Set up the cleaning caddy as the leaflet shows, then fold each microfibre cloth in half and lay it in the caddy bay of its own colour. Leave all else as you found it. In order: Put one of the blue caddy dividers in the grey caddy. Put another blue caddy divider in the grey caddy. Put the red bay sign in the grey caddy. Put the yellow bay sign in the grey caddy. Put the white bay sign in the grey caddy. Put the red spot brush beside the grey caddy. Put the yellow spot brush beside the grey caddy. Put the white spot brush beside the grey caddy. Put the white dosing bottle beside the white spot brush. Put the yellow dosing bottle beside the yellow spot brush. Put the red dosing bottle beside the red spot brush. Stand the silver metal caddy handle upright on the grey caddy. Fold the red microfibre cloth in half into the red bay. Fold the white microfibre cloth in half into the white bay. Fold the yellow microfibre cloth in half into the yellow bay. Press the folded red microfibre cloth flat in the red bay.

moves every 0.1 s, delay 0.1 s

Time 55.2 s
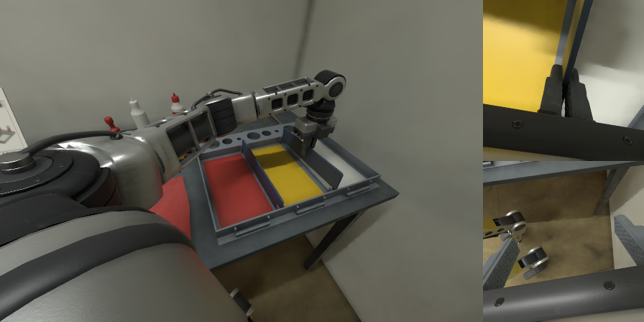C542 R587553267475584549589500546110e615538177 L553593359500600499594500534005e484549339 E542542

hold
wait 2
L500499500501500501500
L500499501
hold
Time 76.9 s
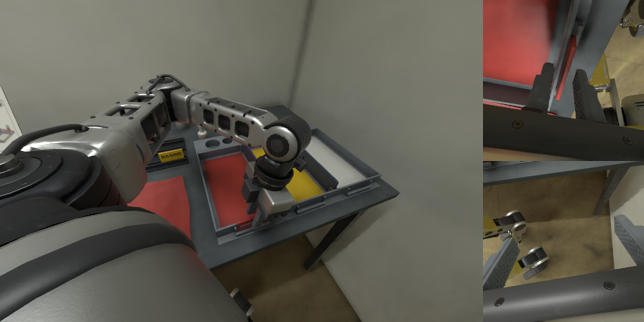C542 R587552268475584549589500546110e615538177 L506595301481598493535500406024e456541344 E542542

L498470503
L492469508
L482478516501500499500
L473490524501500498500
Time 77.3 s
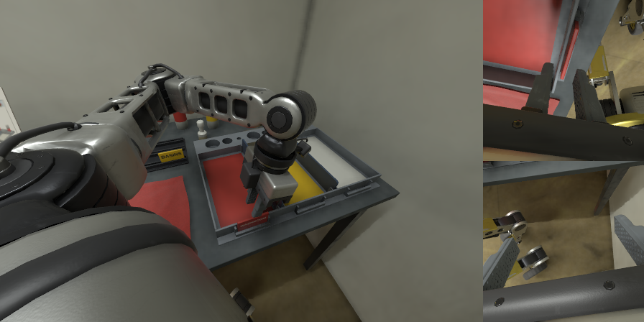C542 R587552268475584549589500546110e615538177 L505585302481598493535500406024e454536344 E542542

L467497529501500497500
L465499530501500497500
L465500530501500498500
L466500531501500498504
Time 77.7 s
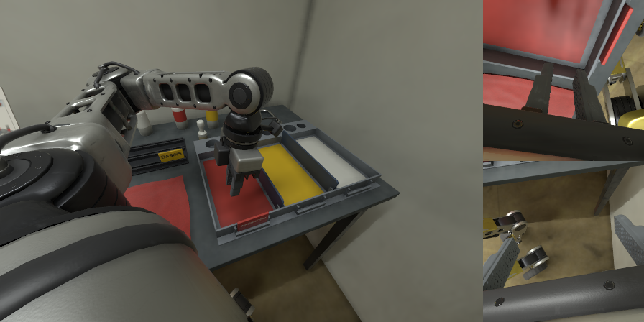C542 R587552267475584549589500546110e615538177 L491581314486599494535500406024e431536339 E542542

L466500530502500498500
L465499529502500497500
L466499529501500497500
L467499530501500497500
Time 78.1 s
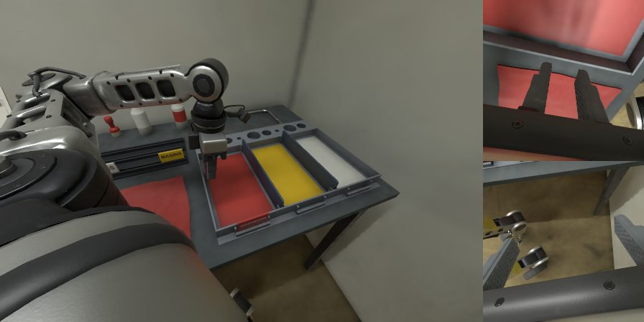C542 R587552267475584549589500546110e615538177 L476581327489599496535500406028e411536326 E542542

L466500532502501498500
L464500534502501498500
L464500534501500497503e482502477
L465500534501500497500e487504481
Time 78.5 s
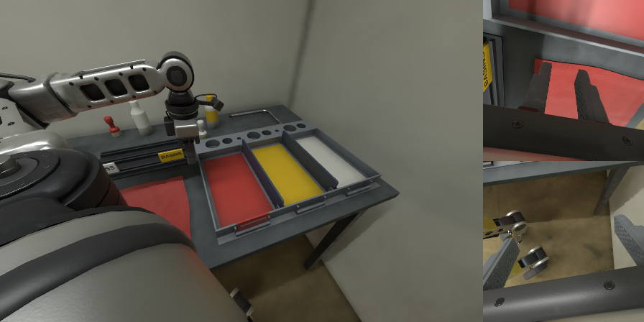C542 R587552268475584549589500546110e615538177 L463580338493600497534500406028e399535314 E542542

L465500532502500497496
L465502529502500498500
L467507527501500498500
L472513525501500499500
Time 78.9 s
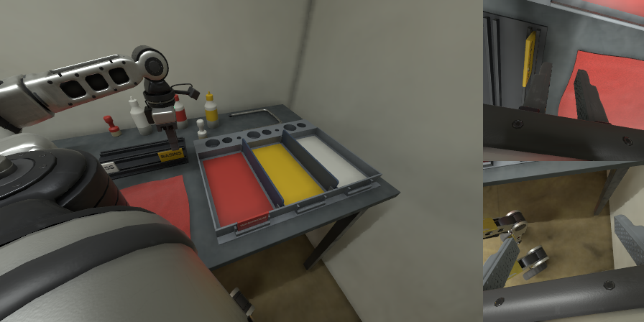C542 R587552267475584549589500546110e615537177 L448580352498600499535500406027e394535306 E542542

L480515518
L489513510501500500500
L495507504
hold
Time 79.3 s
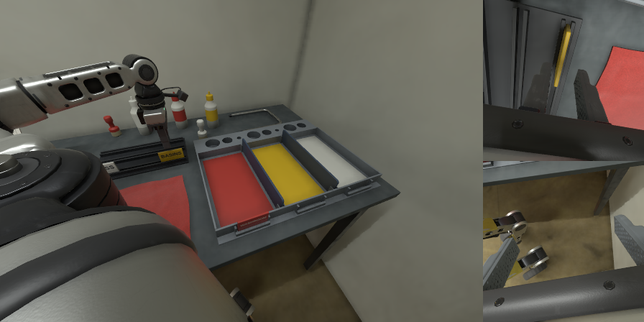C542 R587552268475584549589500546110e615537177 L437586361500600500534500406027e393534304 E542542

hold
L501500500
hold
hold
L501507501500500500497
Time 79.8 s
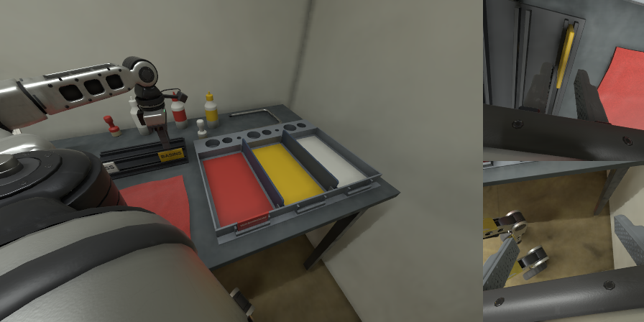C542 R587552267475584549589500546110e615537177 L437586362500600500534500406027e393534304 E542542

L502513501500500499500
L502516501
L501514500500500500495
L501511499
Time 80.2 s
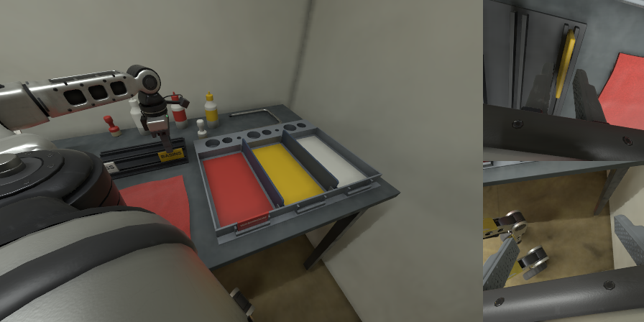C542 R587552267475584549589500546110e615537177 L437591362500600500534500406019e394534305 E542542

L501508499
hold
hold
L500500500
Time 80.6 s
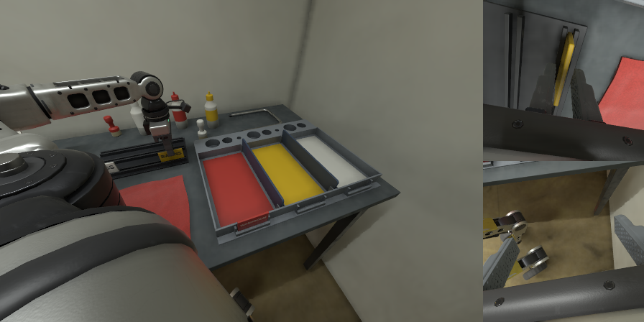C542 R587552268475584549589500546110e615537177 L437594362500600500534500406019e394534305 E542542

L500500500500500500491
hold
hold
hold
L500500500500500500490
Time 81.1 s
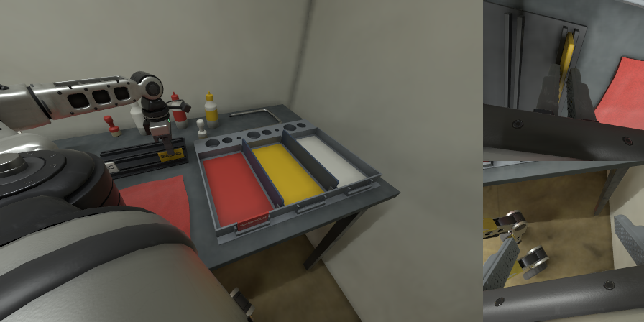C542 R587552268475584549589500546110e615537177 L437594362500600500534500406010e394534305 E542542

hold
hold
hold
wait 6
L500495500e499503499
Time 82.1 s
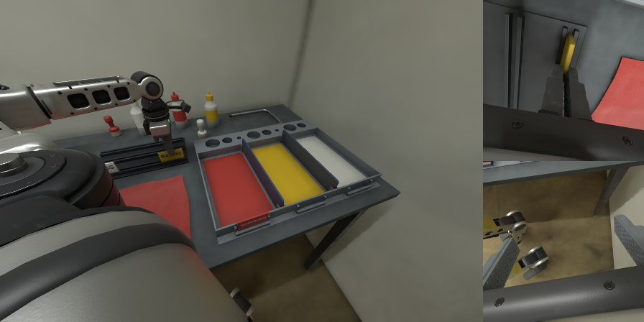C542 R587552268475584549589500546110e615537177 L438594362500600500534500406004e394534305 E542542

L499490500e498504498
L499487500
L499487499
L500483499
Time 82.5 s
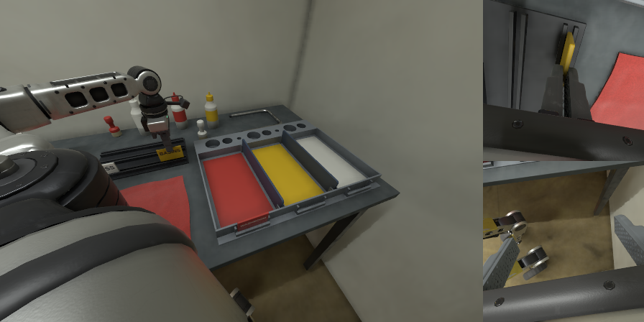C542 R587552268475584549589500546110e615538177 L437590362500600500534500406004e393535305 E542542

L502477498
L505468497
L510462495
L521471491
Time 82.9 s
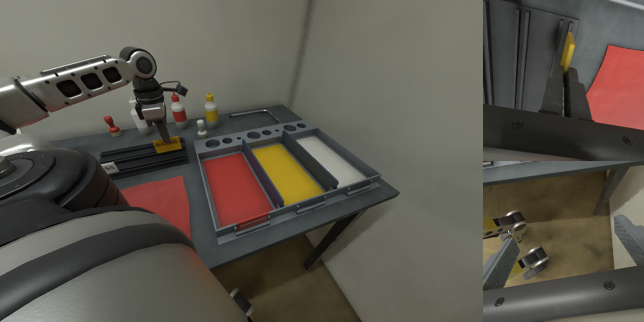C542 R587552267475584549589500546110e615538177 L439579361500600500534500406004e394535305 E542542

L532485487
L539495484
L543499481
L544501481
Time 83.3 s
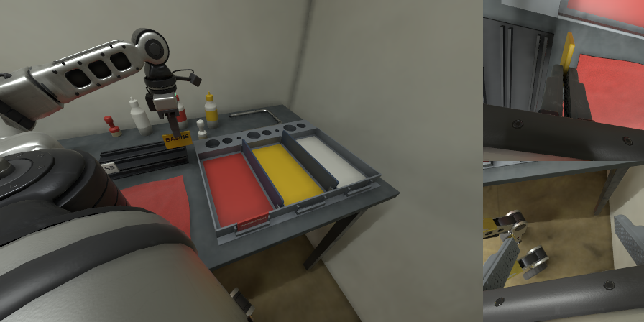C542 R587552268475584549589500546110e615538177 L453573355500600500534500406004e397535310 E542542

L544502482
L544502482
L544501482
L544501482
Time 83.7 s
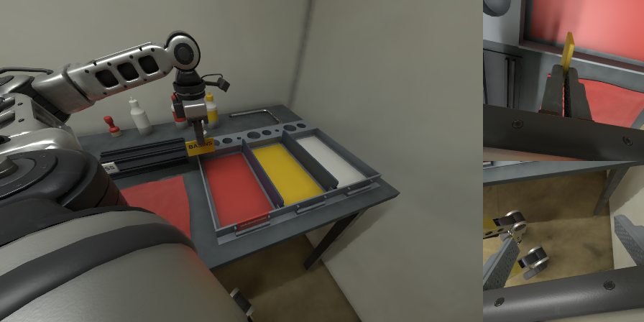C542 R587552268475584549589500546110e615538177 L469573348500600500535500406004e405535321 E542542

L543502481e531499525
Re501498499 L543501481e533496524
L543499482
L543499483
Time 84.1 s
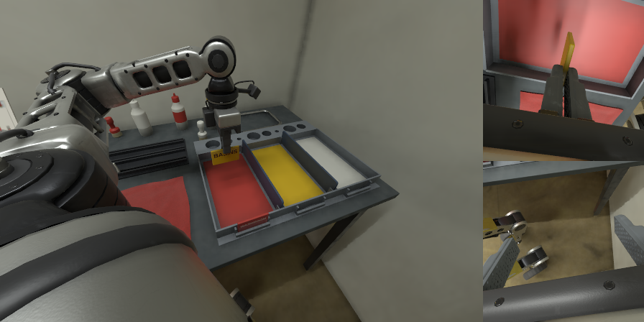C542 R587553268475584549589500546110e615538177 L488575340500600500534500406004e418535332 E542542

L542500482
L542500482
L542500482
L542501481e545496510
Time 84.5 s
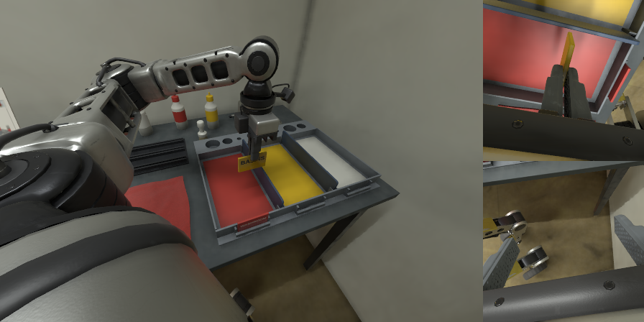C542 R587553267475584549589500546110e615538177 L509574332500600500535500406004e437535341 E542542

L543501479
L543500480
L544500482500500499500
L544501482
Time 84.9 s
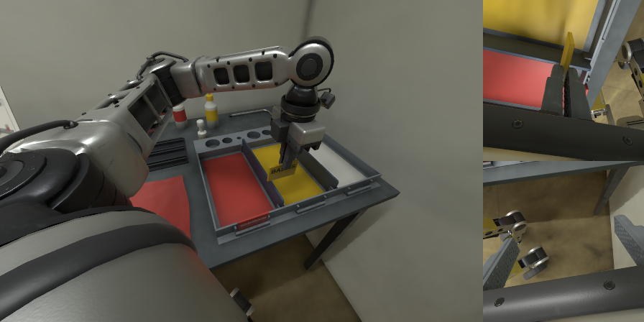C542 R587552268475584549589500546110e615537177 L527574324499600500534500406004e457533344 E542542

L542504481
L534515485
L524525489
L514525495
